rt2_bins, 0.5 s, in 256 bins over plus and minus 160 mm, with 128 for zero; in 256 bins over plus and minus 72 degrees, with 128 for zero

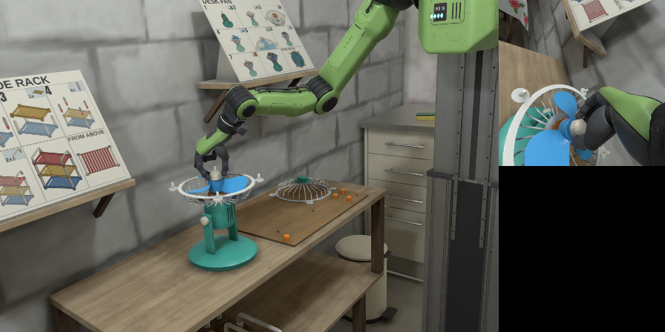R 478 -474 255, -25 -16 -96, 72 -69 -7, 28, tips 14 24 125, 24 67 126, 6 67 126, -10 40 66. Base. Camera 1194 503 613, -63 -73 -27, -74 67 -7

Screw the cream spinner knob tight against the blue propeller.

0 127 127 128 152 109 40 227 129 137 125 127 124 127 128 124 126 128 128 124 128 128 128
